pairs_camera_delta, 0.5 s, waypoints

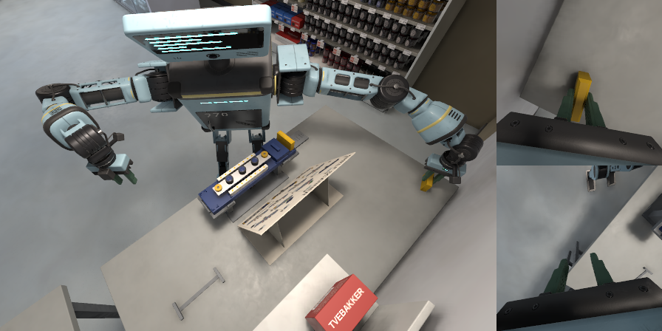R -419 51 778, 7 56 83, 100 -3 -7, 41. L 741 57 925, 7 56 83, -86 -38 33, 20. Base. Camera 887, -7 -56 -83

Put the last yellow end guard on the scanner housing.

L: position x=-5 y=-12 z=-20 grip=-20
